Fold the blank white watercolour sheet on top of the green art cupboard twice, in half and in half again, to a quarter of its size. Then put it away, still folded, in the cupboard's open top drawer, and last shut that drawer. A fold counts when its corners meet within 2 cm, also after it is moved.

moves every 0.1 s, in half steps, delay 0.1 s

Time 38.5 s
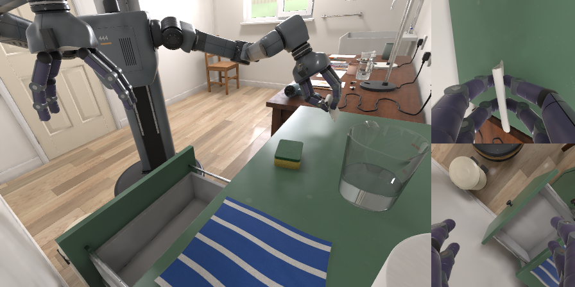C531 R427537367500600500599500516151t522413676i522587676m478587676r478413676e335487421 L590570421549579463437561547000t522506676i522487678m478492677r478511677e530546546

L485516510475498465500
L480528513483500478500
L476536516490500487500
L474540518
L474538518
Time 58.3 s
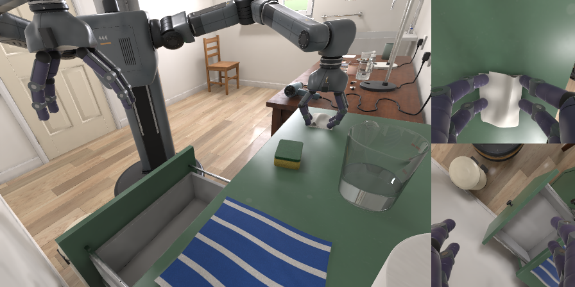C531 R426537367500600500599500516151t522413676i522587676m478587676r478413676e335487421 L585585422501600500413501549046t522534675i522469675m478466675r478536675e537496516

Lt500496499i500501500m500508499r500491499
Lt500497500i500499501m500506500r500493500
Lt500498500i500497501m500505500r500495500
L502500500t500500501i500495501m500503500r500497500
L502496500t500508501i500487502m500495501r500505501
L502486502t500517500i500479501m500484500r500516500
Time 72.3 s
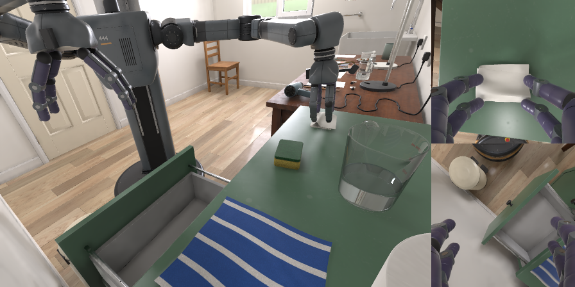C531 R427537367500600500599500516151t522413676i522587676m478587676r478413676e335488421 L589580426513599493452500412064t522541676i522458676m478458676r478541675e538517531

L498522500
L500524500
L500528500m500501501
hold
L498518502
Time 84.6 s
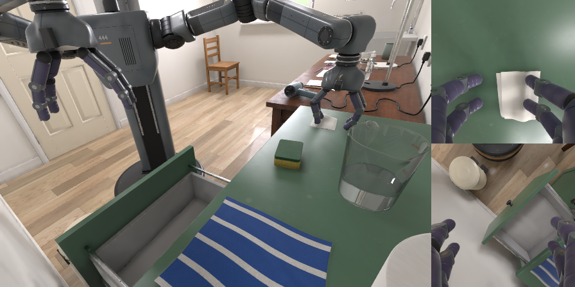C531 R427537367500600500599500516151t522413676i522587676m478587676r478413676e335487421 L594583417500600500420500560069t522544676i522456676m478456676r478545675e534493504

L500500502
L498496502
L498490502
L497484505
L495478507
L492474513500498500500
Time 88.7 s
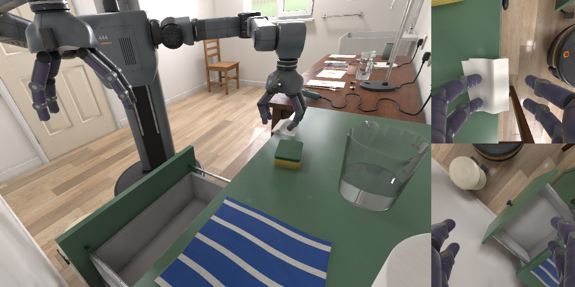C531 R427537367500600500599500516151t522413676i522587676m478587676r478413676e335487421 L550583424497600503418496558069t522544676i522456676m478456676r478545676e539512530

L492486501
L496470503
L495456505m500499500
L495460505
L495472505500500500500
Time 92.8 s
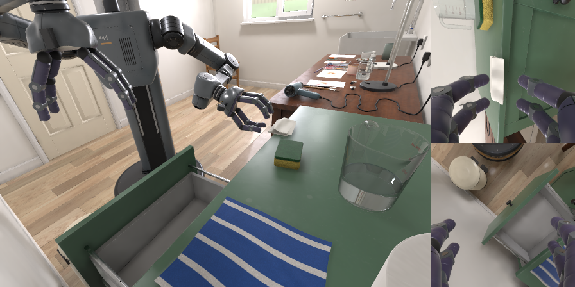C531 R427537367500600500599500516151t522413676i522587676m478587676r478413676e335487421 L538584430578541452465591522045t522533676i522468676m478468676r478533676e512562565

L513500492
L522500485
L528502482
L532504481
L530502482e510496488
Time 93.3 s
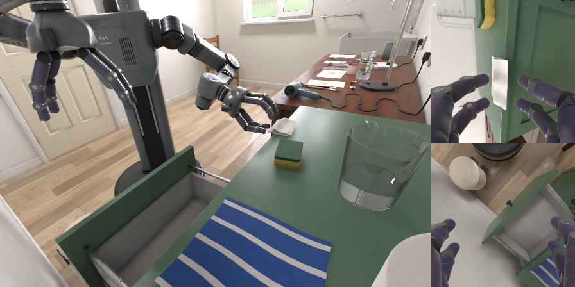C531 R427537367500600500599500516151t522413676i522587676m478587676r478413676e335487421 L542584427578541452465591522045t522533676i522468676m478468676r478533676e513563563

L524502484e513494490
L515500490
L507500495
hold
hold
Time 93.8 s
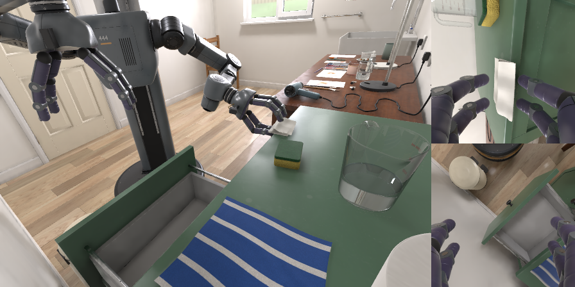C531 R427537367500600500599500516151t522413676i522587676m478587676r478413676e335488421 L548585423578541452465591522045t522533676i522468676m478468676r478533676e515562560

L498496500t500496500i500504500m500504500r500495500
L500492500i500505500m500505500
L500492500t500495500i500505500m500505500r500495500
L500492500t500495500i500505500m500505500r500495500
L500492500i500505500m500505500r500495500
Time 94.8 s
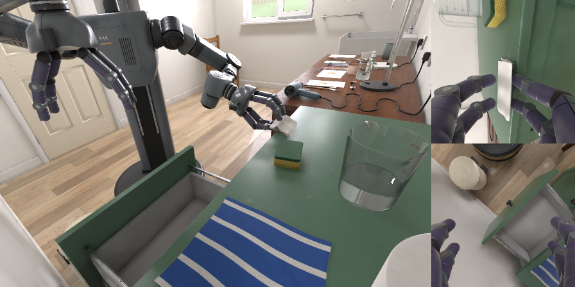C531 R427537367500600500599500516151t522413676i522587676m478587676r478413676e335488421 L548581423577541452465591522022t522521676i522480676m478480676r478521676e515562560

L500494500t500496500i500505500m500505500r500494500
L498496500t500496500i500505500m500505500r500494500
L498500502t500496500i500505500m500505500r500494500
L498504502t500496500i500505500m500505500r500494500
L498506502t500496500i500505500m500505500r500494499
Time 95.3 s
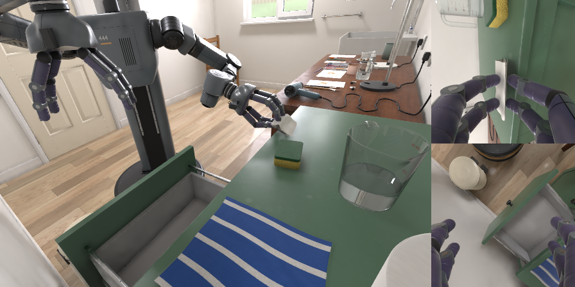C531 R427537367500600500599500516151t522413676i522587676m478587676r478413676e335488421 L548581424577541452465591522009t522515676i522487676m478486676r478513677e515562560

L496506501t500496500i500506499m500506499r500493499
L496506501t500495500i500506499m500507499r500493499
L498504502t500495500i500507499m500508499r500493499
Lt500494500m500503499r500497499
Lt500493499i500503498
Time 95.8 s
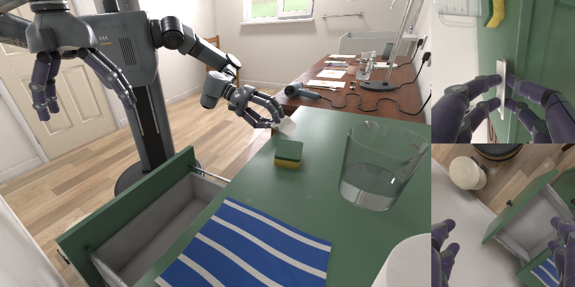C531 R427537367500600500599500516151t522413676i522587676m478587676r478413676e335488421 L547582424578541452465591522003t522511677i522489677m478488678r478510678e515562560

Lt500492497i500512495m500513495r500487495
Lt500483491i500528486m500529486r500472486
Lt500475485i500541476m500541476r500460476
Lt500472483i500543472m500544472r500458472
L496498501i500543473r500458473
L489488508t500473484e501494506
L478472513500502500500e500492512
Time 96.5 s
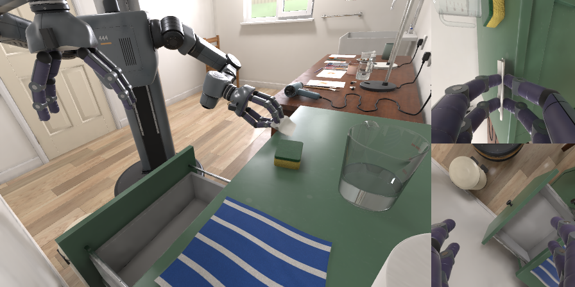C531 R427537367500600500599500516151t522413676i522587676m478587676r478413676e335488421 L547582424578541452465591522000t522508676i522489677m478489677r478508677e514562561

L462454518500504500500e498494514
L447448512502510500500e501492510
L437460485506522501500e512484496
L433478455510534503500e526476482
L430494431514544502500
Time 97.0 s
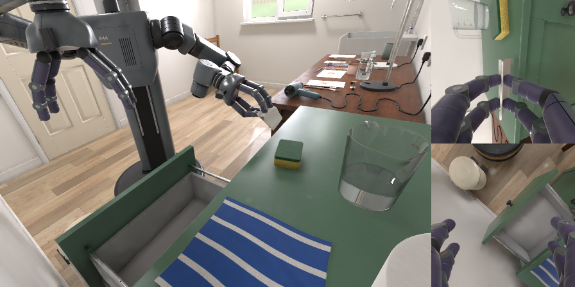C531 R427537367500600500599500516151t522413676i522587676m478587676r478413676e335488421 L535572425572542446467591527000t522508676i522489677m478489677r478508677e515560563

L429504417516550502500
L431506411517552504500e547456449
L431508413515552504500e549444445
L431506417515552504500e548434441
L436506420515548504500e547422433
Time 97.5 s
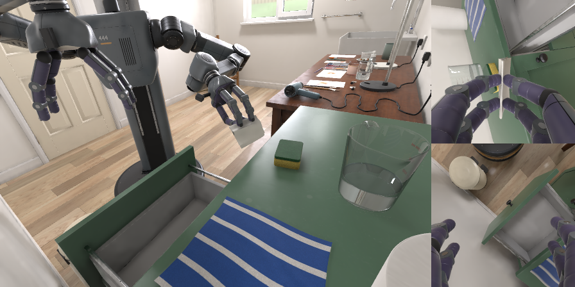C531 R427537367500600500599500516151t522413676i522587676m478587676r478413676e335487421 L515573403543553427483584551000t522508676i522490677m478489677r478508677e527548550

L453504440511536505500e534428445
L470500462507524503500
L478500473505518503500
L480500475504516501500
L480502475504516501500
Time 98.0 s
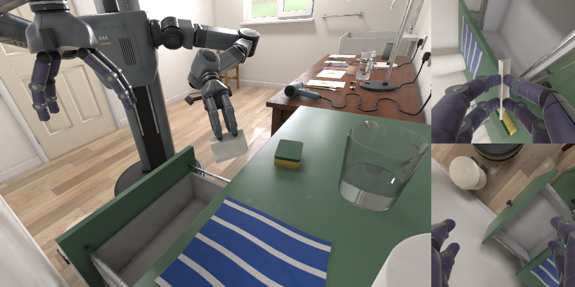C531 R427537367500600500599500516151t522413676i522587676m478587676r478413676e335488421 L503574388519561423498579562000t522508676i522490677m478489677r478508677e536530536

L482502474504516501500e510392458
L482502474504516501500e501388453
L473504464506522501500e493400440
L462504449510528503500e487418427
L453504442510532503500e483432424
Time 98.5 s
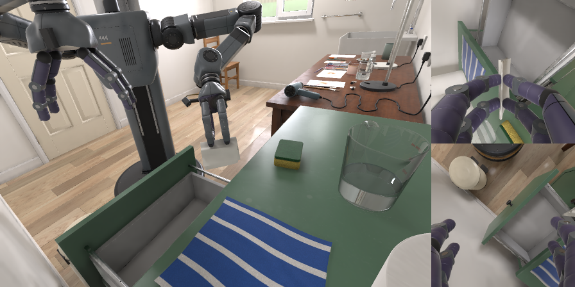C531 R427537367500600500599500516151t522413676i522587676m478587676r478413676e335487421 L497575382508564423506576564000t523508676i522490677m478489677r478508677e538502524

L456504444510532503500e480446428
L460502449508530501500e476452433
L463500453508528501500e472454433
L465502454508528503500e461442429
L470502462507524503500e452434434
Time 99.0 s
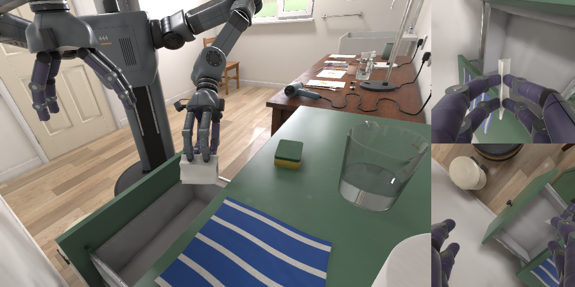C531 R427537367500600500599500516151t522413676i522587676m478587676r478413676e335488421 L484576366484571432525570567000t523508676i522490677m478489677r478508677e532487503

L478500471504516501500e452440446
L482500476504512499500
L482498476504512499500
L482502476504514499500e492512471
L482504476506514499500e503528475
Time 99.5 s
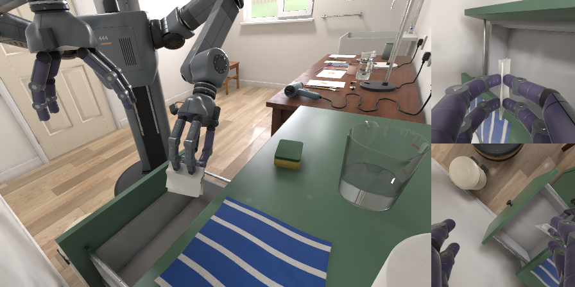C531 R427537367500600500599500516151t522413676i522587676m478587676r478413676e335488421 L478577358473574438535568565000t523508676i522490677m478489677r478508677e521475489

L480502477506514501500e503532475
L478502475506516501500e498532470
L478502475504516501500
L488500486
L497500496
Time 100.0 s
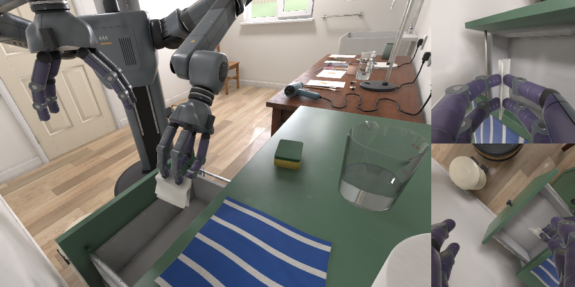C531 R427537367500600500599500516151t522413676i522587676m478587676r478413676e335488421 L471578350463576447544565562000t523508676i522490677m478489677r478508677e521483481

hold
hold
R494502501499504494500t500506500i500494500m500494500r500506500 L497500496
R490506503496510486500t500512500i500488500m500488500r500512500 L493500491
R483508507494520475500t500511500r500511500 L486498484
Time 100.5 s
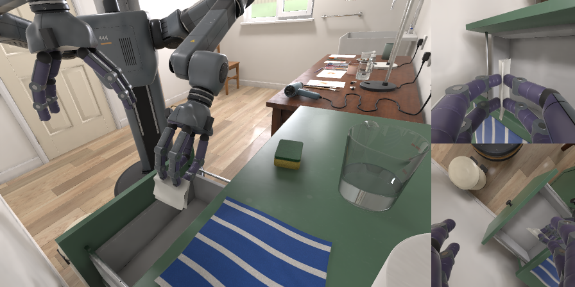C531 R427537367502600500599499515151t522414676i522586676m478586676r478414676e333488421 L471578349462576447544565562000t523508676i522490677m478489677r478508677e521484480

R475512510493526465500t500509500i500489500m500489500r500511500 L483496478
R469516510490530459500t500506500i500489500m500489500r500511500 L485498482
R469518510490532457500t500505500i500489500m500489500r500511500e375532530 L490500487
R472516514492532457500t500505500i500489500m500489500r500511500
R472516514492532457500t500507500i500489500m500489500r500511500
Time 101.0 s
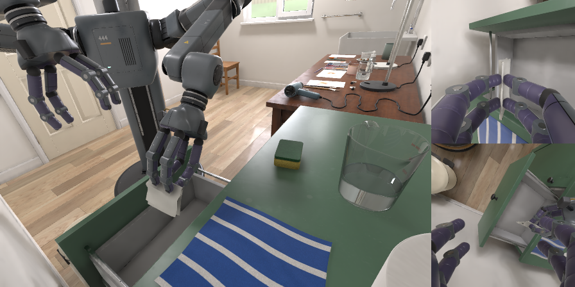C531 R421541368532594487594467492119t522429676i522567676m478567676r478433676e305495425 L467578345463576447544565562000t523508676i522490677m478489677r478508677e518484476

R471520512489534455500t500508500i500489500m500489500r500511500
R473520512489534455500t500508500i500489500m500489500r500511500
R474522514490532457500t500509500i500489500m500489500r500511500
R479526511490530459500t500509500i500488500m500488500r500511500
R494538503491524467500t500509500i500488500m500488500r500512500
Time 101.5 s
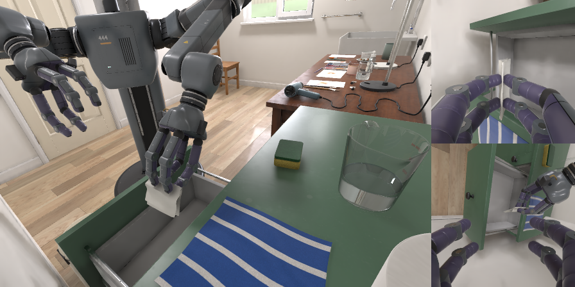C531 R415545371559572464566431471092t522440676i522551676m478551676r478449676e277507439 L467577345462576447544565562000t523508676i522490677m478489677r478508677e518484476

R509554491495516477500t500509500i500488500m500488500r500512500
R525568480496508486500t500510500i500488500m500488500r500512500e511538490
R533574475499504494500t500511500i500487500m500487500r500513500
R529556478t500512500i500494500m500494500r500506500
R518536485t500512500i500494500m500494500r500506500
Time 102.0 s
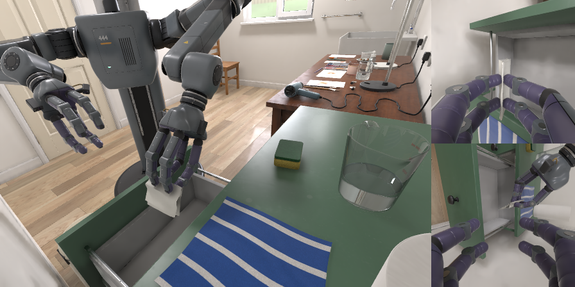C531 R419559368566559453547419466059t522455676i522534676m478534676r478466676e275519441 L467577345462576447544565562000t523508676i522490677m478489677r478508677e518484476

R507516493498500500500t500513500
Rt500504499i500492498m500492498r500508498
R500500500t500510496i500482494m500482494r500518494
Rt500503500i500501500m500501500r500500499
Ri500505502m500505502r500495502
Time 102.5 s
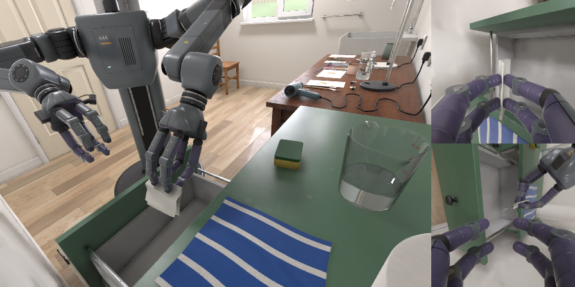C531 R421564366566558453547419466037t522469676i522526675m478526675r478474675e278521439 L467577345462576447544565562000t523508676i522490677m478489677r478508677e518484476

hold
R500502500i500504501m500504501 L500502500
R500510500r500499500e500506500 L500508500e500510498
R500520500e500518500 L498520500e498522500
R500532500e500532500 L500532500e500534500
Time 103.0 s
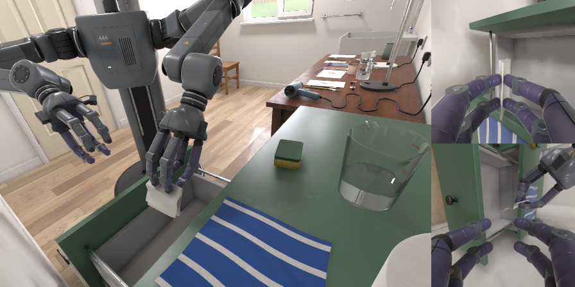C531 R421565366566558453547419466035t522473676i522527676m478527676r478473676e278522439 L467578345462576447544565562000t523508676i522490677m478489677r478508677e518485476

R500542500e500540500 L500540500e500540498
R500548500e500546500 L500548500e500542498
R500552500e500548500 L500552502e499546496
R500544500e500542500 L500544500e500544498
R500538500e500540500 L500540500e500542500
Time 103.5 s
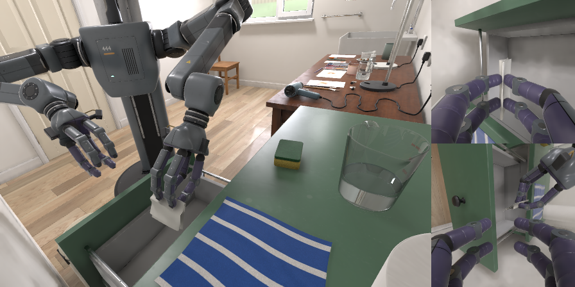C531 R421577366566558453547419466036t522473676i522527676m478527676r478473676e278533439 L467590345462576447544565562000t523508676i522490677m478489677r478508677e518496475

R498538500e500542500 L500538500e500542500
R498542500e500542500 L500540500e500542500
R500542500e500542500 L500542500e500542500
R500542500e500542500 L500542500e500542500
R500542500e500542500 L500542502e500542500
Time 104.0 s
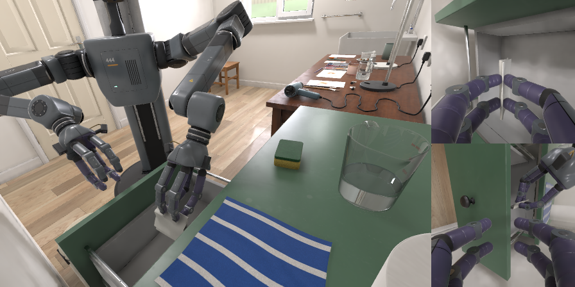C531 R421589366566558453547419466036t522473676i522527676m478527676r478473676e278545439 L467602345462576447544565562000t523508676i522490677m478489677r478508676e518507475

R500540500e500542500 L500542500e500542500
R500540500e500542500 L500540500e500542500
R500542502e500542500 L500542500e500542500
R500540502e500540500 L500540500e500542500
R500540500e500542500 L500540500e500542500
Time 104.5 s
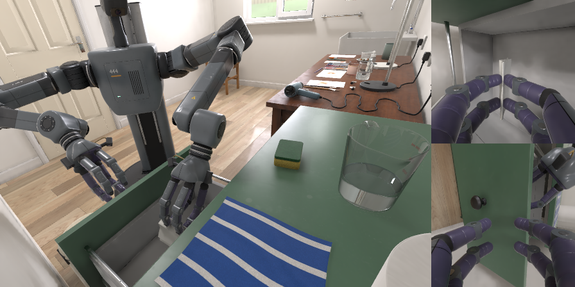C531 R421601366566558453547419466036t522473676i522527676m478527676r478473676e278556439 L467614345462576447544565562000t523508676i522490677m478489677r478508676e518519475

R500540500e500542500 L500540500e500542500
R500542500e500542500 L500542502e500542500
R500538500e500540500 L500536500e500540502
R500528500e500536500 L500528500e500538502
R500516500e500522500 L500516500e500524502
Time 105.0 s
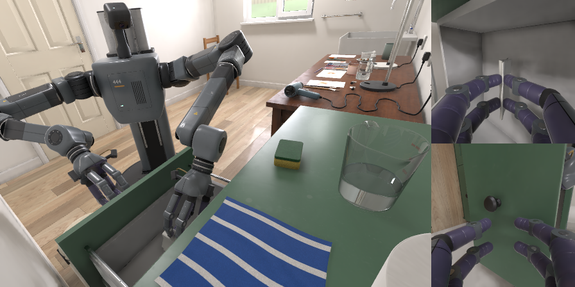C531 R421611366566558453547419466036t522473676i522527676m478527676r478473676e278568439 L467624345462576447544565562000t523508676i522490677m478489677r478508676e518531475

Lr500459473e500508500
hold
hold
hold
hold
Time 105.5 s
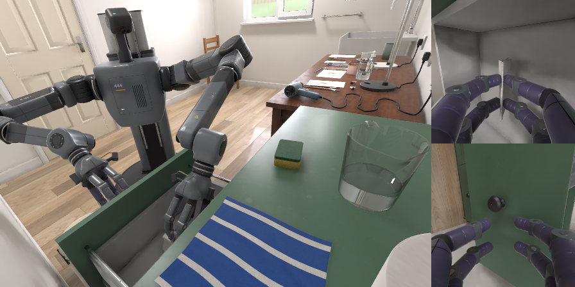C531 R421614366566558453547419466036t522473676i522527676m478527676r478473676e278571439 L467627345462576447544565562000t523508676i522490677m478489677r478508676e518534476

L500504502502502498500
L503510506
L505514507
L508516511
L508516513
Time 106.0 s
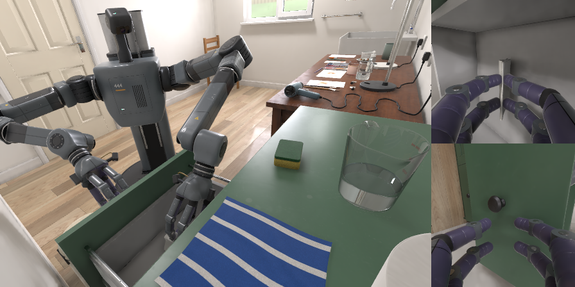C531 R421614366566558453547419466036t522473676i522527676m478527676r478473676e278571439 L468629346463577448545564562000t523508676i522490677m478489677r478508676e518534476

L508516513
L507512509
L505508505
L503506504
hold
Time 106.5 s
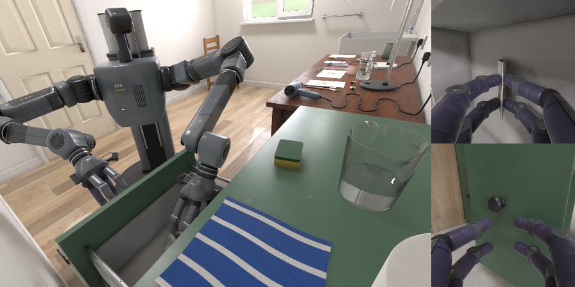C531 R421614366566558453547419466036t522473676i522527676m478527676r478473676e278571439 L470632348463577448545564562000t523508676i522490677m478489677r478508676e520535478

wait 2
L500502500t500477486i500538477m500539476r500464477
L500502502t500493494i500517489m500518489r500484490
L503504504t500512499i500492497m500493497r500510498
L505504505t500519501i500482500m500484499r500519500
L507504509t500520502i500479501m500481500r500522501
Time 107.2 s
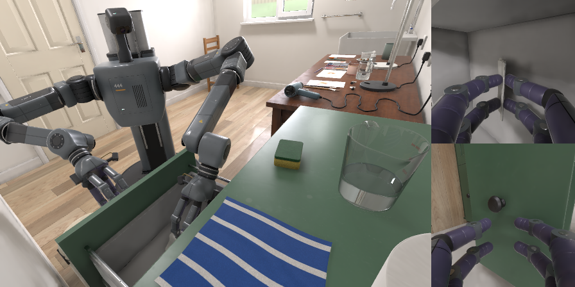C531 R421614366566558453547419466036t522473676i522527676m478527676r478473676e278571439 L470633349463577448545564562001t523510674i522490675m478489675r478509675e520535478

L508504513m500485501
L512502516t500503500i500495500m500495500r500506500
L517498520r500499500
L515486522i500502500r500498500
L515472522t500499500
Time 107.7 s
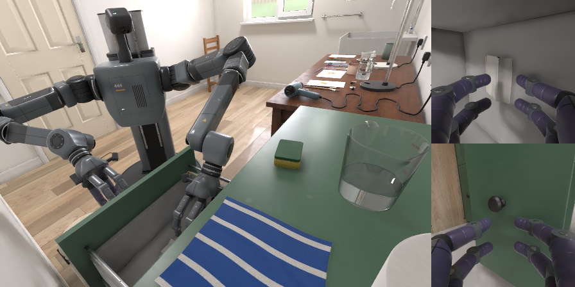C531 R421614366566558453547419466036t522473676i522527676m478527676r478473676e278571439 L473633353463577448545564562039t523529676i522471676m478471676r478529676e523535482

L513456518
L517448522
R500498502 L512454516
L505470507
L500486502
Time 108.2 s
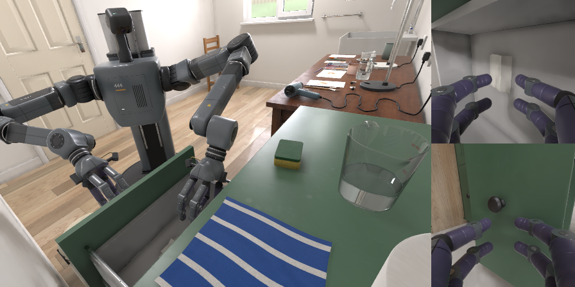C531 R421614366566558453547419466036t522473676i522527676m478527676r478473676e278571439 L476624358463577448545564562036t523528676i522472676m478472676r478528676e526533490

R500500500
L500500500
hold
L500498500
L500484502
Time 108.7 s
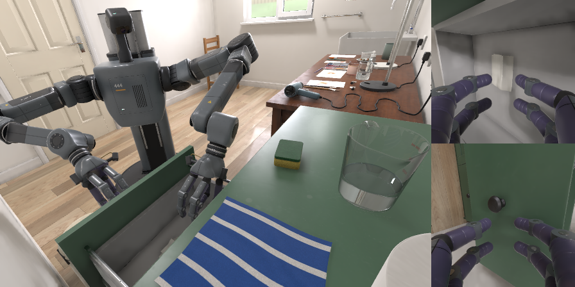C531 R421614366566558453547419466036t522473676i522527676m478527676r478473676e278571439 L477621358463577448545564562036t523528676i522472676m478472676r478528676e527533491

L499464504
L497432507
L495408511
L496394513
L498388514
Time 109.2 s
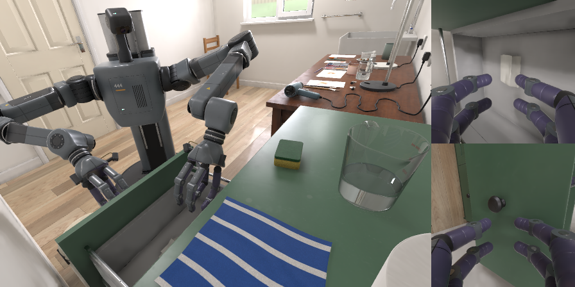C531 R421614366566558453547419466036t522473676i522527676m478527676r478473676e278571439 L476610359463577448545564562036t523528676i522472676m478472676r478528676e527530496

L503390518
L509396523
L529408534
L547422548
L561432560
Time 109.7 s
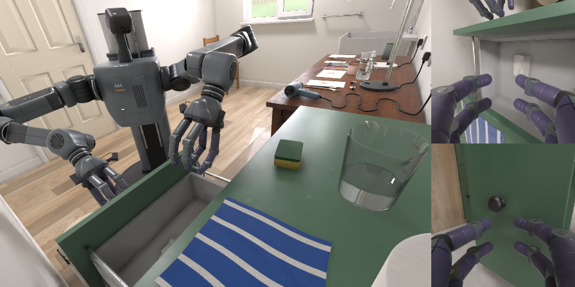C531 R421614366566558453547419466036t522473676i522527676m478527676r478473676e278571439 L479579366463577448545564562036t523528676i522472676m478472676r478528676e529527506

L568438565
L568444563
L563450558
L549462544
L530474528
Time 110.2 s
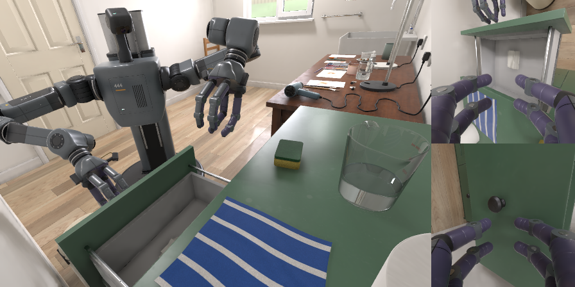C531 R421614366566558453547419466036t522473676i522527676m478527676r478473676e278571439 L496562383463576448545564562036t523528676i522472676m478472676r478528676e535538522

L514488512
hold
hold
hold
R504500497
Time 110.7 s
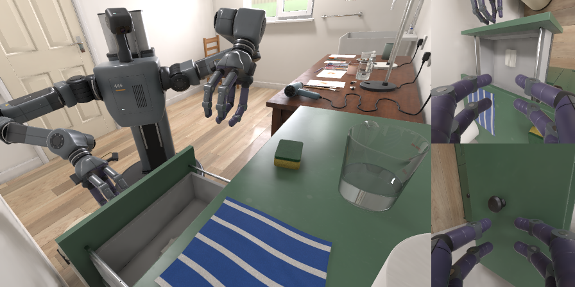C531 R421614366566558453547419466036t522473676i522527676m478527676r478473676e278571439 L500558387463577448545564562036t523528676i522472676m478472676r478528676e536540524

R509500493
R520502485
R529504480
R542502472
R551500462
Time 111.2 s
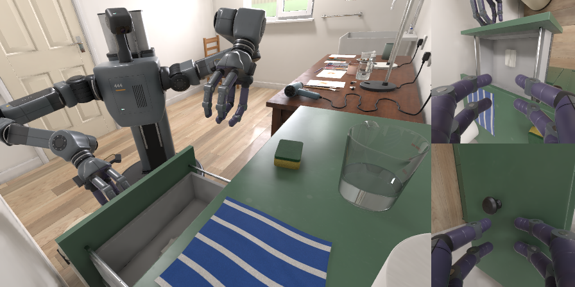C531 R425614363566558453547419466036t522473676i522527676m478527676r478473676e282571436 L500558387463577448545564562036t523528676i522472676m478472676r478528676e536540524

R564502454i500503501m500503501 L502502500
R572502449i500504501m500504501
R573502447i500504501m500505501e579492458
R573500447i500505501e581490462
R571498447m500505501
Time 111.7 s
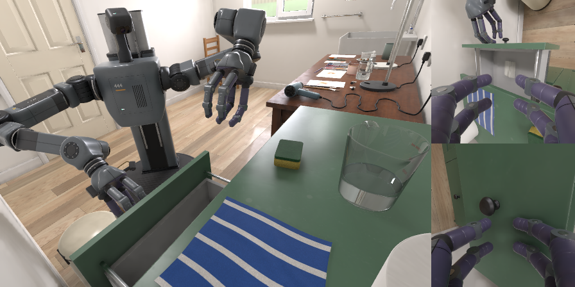C531 R442615351566558453547419466034t522473676i522526675m478526675r478473676e299571426 L500559387463577448545564562036t523528676i522472676m478472676r478528676e536540524

R572498449m500505502
R568498450i500505502
R564498454m500505502
R559498459
R551498462i500504501
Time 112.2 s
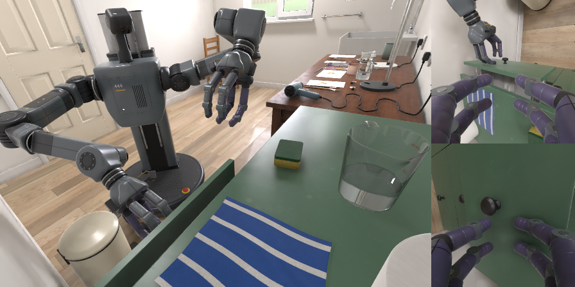C531 R459615339566559453548419466035t522473676i522527676m478527676r478473676e321571419 L500559387463577448545564562036t523528676i522472676m478472676r478528676e536540524

R544498467m500504501e558494496
R536498473e552492497
R527498480
R518500487
Rm500504500
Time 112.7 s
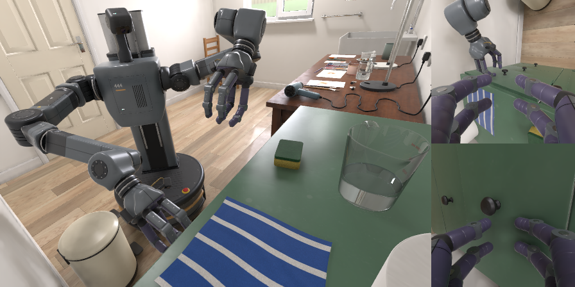C531 R472615330566558453547419466037t522473676i522528676m478528676r478473676e336570418 L500559387463577448545564562036t523528676i522472676m478472676r478528676e536540524

R502500498i500502500m500503500
Ri500498499m500499499
Ri500497499m500497499
hold
Rm500498500
